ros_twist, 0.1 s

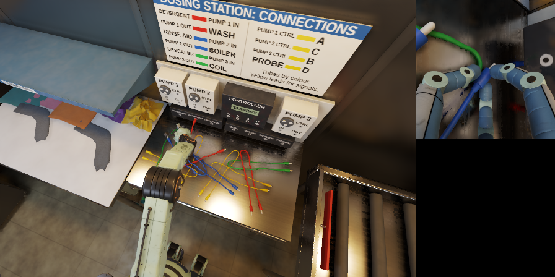R 684 263 919, 56 55 -62, 83 -40 40, 17, tips 0 -16 147, 13 7 147, -16 10 147. Base. Camera 199 -141 1909, 44 20 -88, 38 -93 -2

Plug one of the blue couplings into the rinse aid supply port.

twist: {linear: {x: 0.000, y: 0.000, z: -0.006}, angular: {x: 0.00, y: 0.00, z: 0.00}}
gripper: {position: 0.000}
thumb: {thumb_x: 0.000, thumb_y: 0.068, thumb_z: -0.027}
index: {index_x: -0.081, index_y: -0.047, index_z: -0.046}
middle: {middle_x: 0.082, middle_y: -0.044, middle_z: -0.046}
cmd_vel: {linear: {x: 0.000, y: 0.000}, angular: {z: 0.00}}
